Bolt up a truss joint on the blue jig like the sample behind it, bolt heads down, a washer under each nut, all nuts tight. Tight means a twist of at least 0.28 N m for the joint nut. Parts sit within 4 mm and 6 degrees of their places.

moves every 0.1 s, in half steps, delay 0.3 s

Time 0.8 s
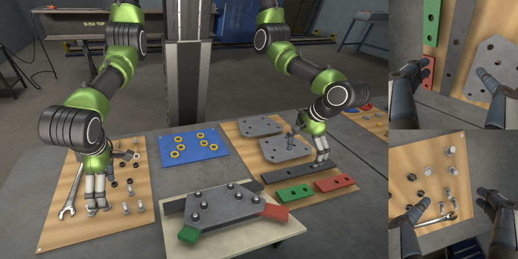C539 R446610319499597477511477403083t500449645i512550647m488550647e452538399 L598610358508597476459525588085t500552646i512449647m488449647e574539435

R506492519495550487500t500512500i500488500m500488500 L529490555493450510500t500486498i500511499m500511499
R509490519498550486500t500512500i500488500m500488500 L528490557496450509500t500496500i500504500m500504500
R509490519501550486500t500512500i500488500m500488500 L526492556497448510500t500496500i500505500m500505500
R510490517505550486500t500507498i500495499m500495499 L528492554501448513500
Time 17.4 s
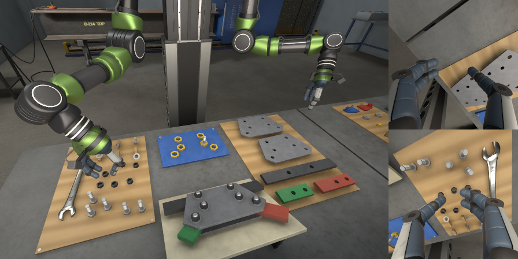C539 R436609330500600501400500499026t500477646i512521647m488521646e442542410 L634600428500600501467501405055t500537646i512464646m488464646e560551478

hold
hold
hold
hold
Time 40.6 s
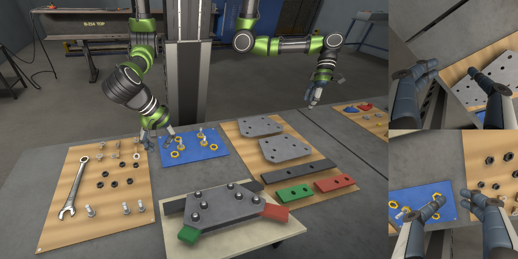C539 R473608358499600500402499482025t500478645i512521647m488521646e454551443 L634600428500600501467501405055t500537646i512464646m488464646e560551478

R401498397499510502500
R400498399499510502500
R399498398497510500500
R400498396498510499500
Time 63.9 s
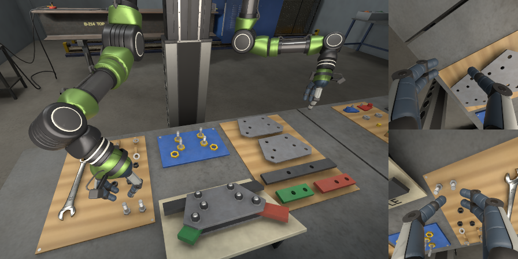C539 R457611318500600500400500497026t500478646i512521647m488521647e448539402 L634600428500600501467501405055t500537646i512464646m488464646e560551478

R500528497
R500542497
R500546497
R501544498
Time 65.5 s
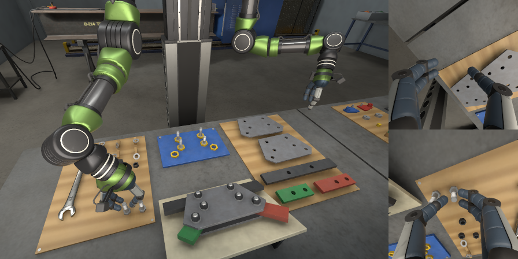C539 R457623317500600500400500497016t500483646i512516647m488516647e448536397 L634600428500600501467501405055t500537646i512464646m488464646e560551478

Rt500505500i500494500m500494500
Rt500501500i500499500m500494500
Rt500502499i500497498m500498499
Rt500505497i500494497m500497498
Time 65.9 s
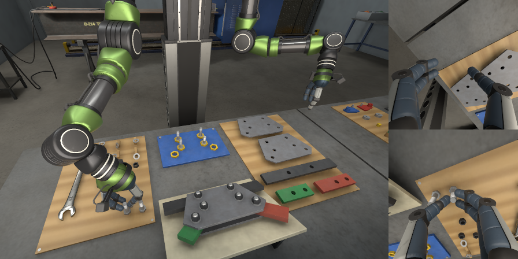C539 R457623317500600500400500497005t500488646i512510648m488509647e448536397 L634600428500600501467501405055t500537646i512464646m488464646e560551478

Rt500506497
Ri500494498m500498499
R499496502t500504499i500493498
R499486502
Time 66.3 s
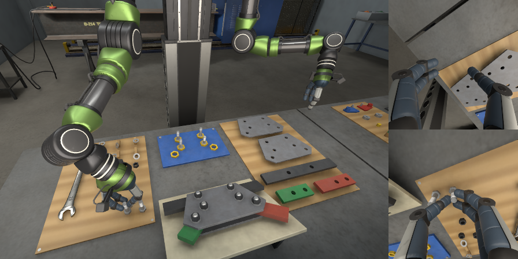C539 R457623317500600500400500497001t500489645i512510647m488505646e448536397 L634600428500600501467501405055t500537646i512464646m488464646e560551478

R500470500i500493497
R499444502
R505422506500498500500
R528418530500494500500
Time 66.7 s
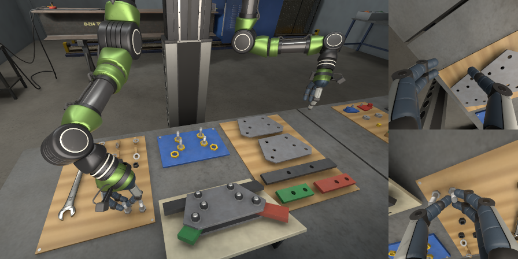C539 R457621317500600500400500497000t500490645i512510647m488504645e448537398 L634600428500600501467501405055t500537646i512464646m488464646e560551478

R555428554500490500500
R579452579499484502500
R593472594499480502500
R598488600500480503500
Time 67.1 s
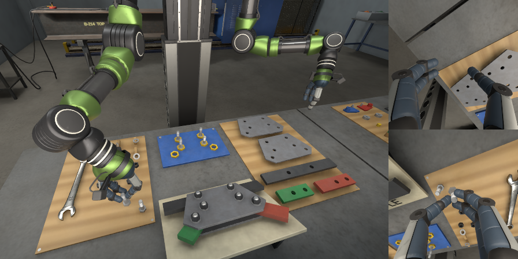C539 R460610320500600499400500495000t500489645i512510647m488504645e450540405 L634600428500600501467501405055t500537646i512464646m488464646e560551478

R599496598499480502500
R598500597499478502500
R598502597499478502500
R596502599499478502500
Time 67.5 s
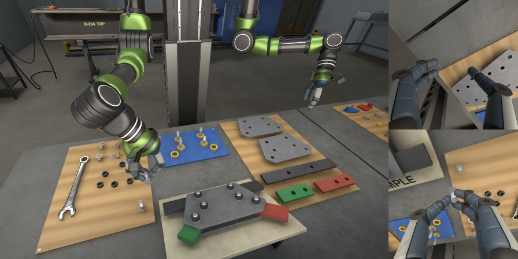C539 R475606334498600499401498484000t500489645i512510647m488504645e455546419 L634600428500600501467501405055t500537646i512464646m488464646e560551478

R597500602499478502500
R599498606499478502500
R599498608499480502500
R601498607499480502500
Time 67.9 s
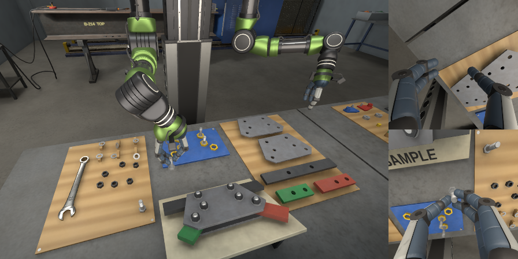C539 R489607347497600497403497474000t500489645i512510647m488504645e457549428 L634600428500600501467501405055t500537646i512464646m488464646e560551478

R597498604500478500500
R597500602498478499500
R595504600498478499500
R590518594498480499500
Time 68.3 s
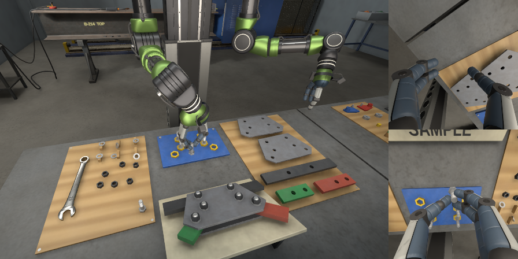C539 R505606364496600496407495463000t500489645i512510647m488504645e457550438 L634600428500600501467501405055t500537646i512464646m488464646e560551478

R579532582498484499500
R556554560500488500500
R530564537
R512552518
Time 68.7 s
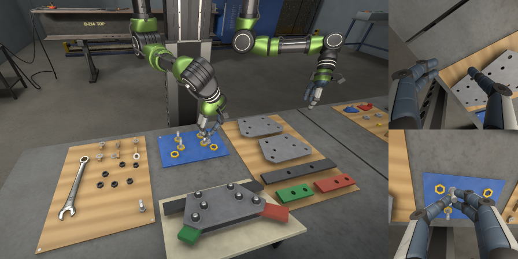C539 R522609381496600494413494452000t500489645i512510647m488504645e456551444 L634600428500600501467501405055t500537646i512464646m488464646e560551478

hold
hold
R499502502
hold
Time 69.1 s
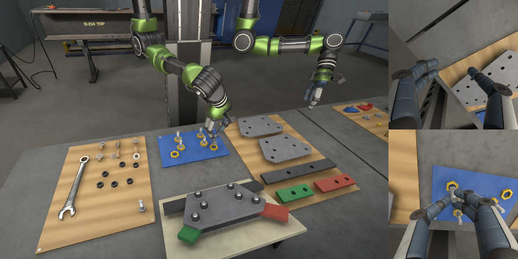C539 R526617385496600494414493449000t500489645i512510647m488504645e456551444 L634601428500600501467501405055t500537646i512464646m488464646e560551478

hold
R497500500498486499500
R497502500497472498500
R496502499497462498500
R496504499497460498500
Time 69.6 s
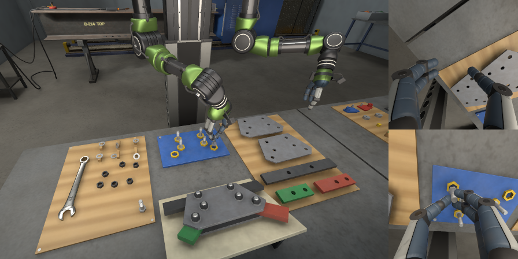C539 R526617385496600494414494449000t500490645i512510647m488504645e456551444 L634600428500600501467501405055t500537646i512464646m488464646e560551478

R496502499497470498500
hold
hold
hold
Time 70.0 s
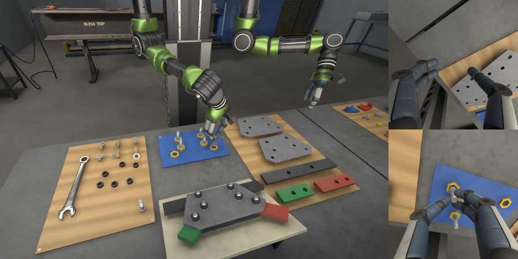C539 R525618385498600492424494435000t500490645i512510647m488504645e457551443 L634601428500600501467501405055t500537646i512464646m488464646e560551478

hold
hold
hold
hold
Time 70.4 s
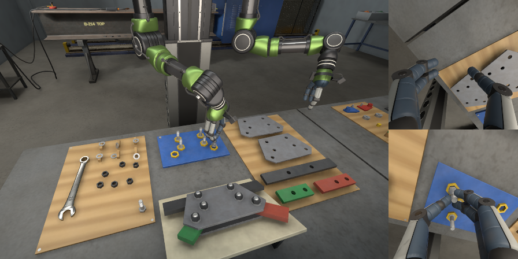C539 R525618385499600491429493430000t500490645i512510647m488504645e457550443 L634601428500600501467501405055t500537646i512464646m488464646e560551478

R496498502
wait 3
R500504500
R501508498499498502500
R501508498
R499508502
R498506503500498500500
R498506503500496500500
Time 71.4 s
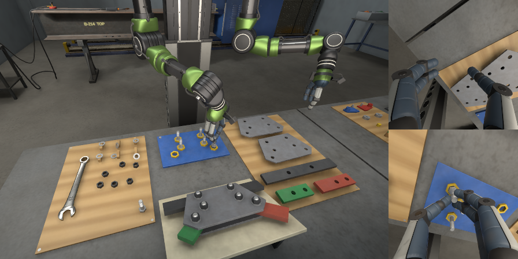C539 R525619385499600491429493430000t500490645i512510647m488504645e457550443 L634600428500600501467501405055t500537646i512464646m488464646e560551478

R498504503500500500500
R498504503500506500500
R496502502500502500500
R494502501500496500500
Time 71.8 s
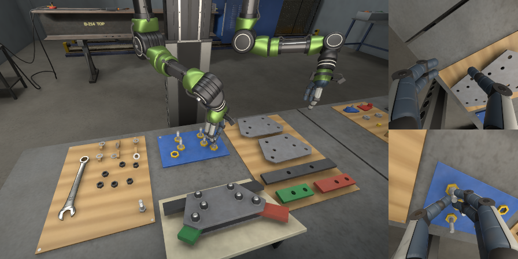C539 R525620385499600491430493429000t500490645i512510647m488504645e458550442 L634600428500600501467501405055t500537646i512464646m488464646e560551478

R496502502500496500500
R499502502500500500500
R499504502
R499504502
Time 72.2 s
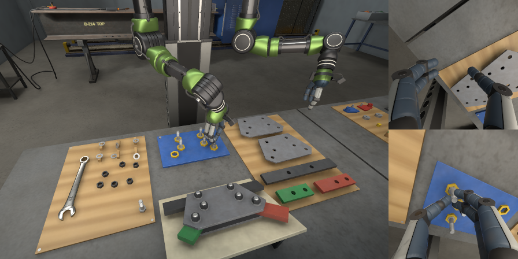C539 R525621385499600491430493429000t500489645i512510647m488504645e458550442 L634600428500600501467501405055t500537646i512464646m488464646e560551478

hold
hold
hold
R497500500t500503499i500494498
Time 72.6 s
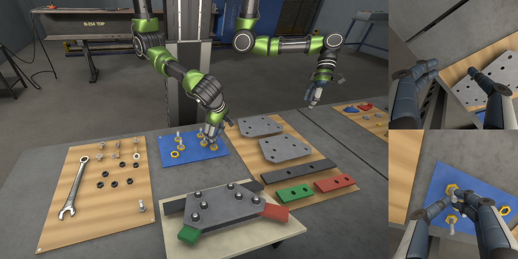C539 R525622385499600491430493429000t500489645i512510647m488504645e458550442 L634601428500600501467501405055t500537646i512464646m488464646e560551478

Rt500501500i500498499
Rt500499500i500501500m500501500
Rt500498500i500502500m500503500
Rt500497500i500503500m500504500
R499500502t500496500i500504500m500505500
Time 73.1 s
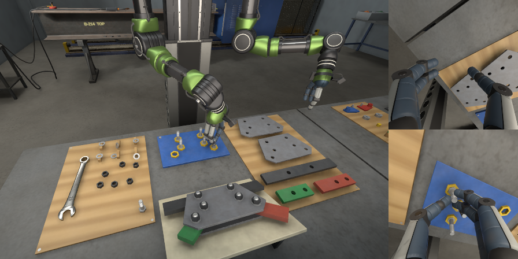C539 R525622385499600491430493429001t500489645i512510647m488504645e458550442 L634600428500600501467501405055t500537646i512464646m488464646e560551478

Rt500490500i500510500m500513501
Rt500492500m500513501
Ri500506499m500510501
hold
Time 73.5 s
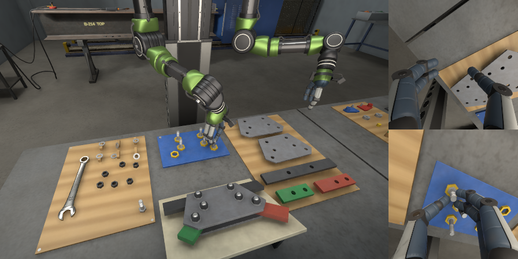C539 R525622385499600491430493429009t500485645i512514647m488509645e458550442 L634601428500600501467501405055t500537646i512464646m488464646e560551478

R499492502
R496460499
R492428494500504500500m500501500
R473418473501512498500
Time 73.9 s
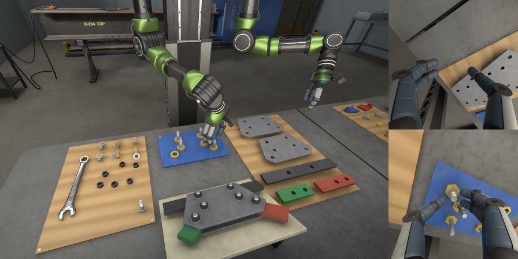C539 R525622385499600491430493429025t500478645i512521646m488520646e458550442 L634600428500600501467501405055t500537646i512464646m488464646e560551478

R451428448501520498500
R427454423503526500500
R413474405503532500500
R401488397504534501500
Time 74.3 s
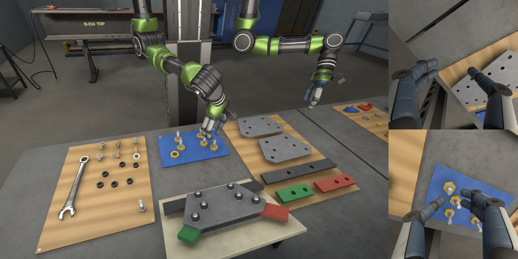C539 R523612383499600491427493432026t500478645i512521646m488521646e457550443 L634601428500600501467501405055t500537646i512464646m488464646e560551478

R397494394504536501500
R396498391503536500500
R400498389503536500500
R403498388503538500500
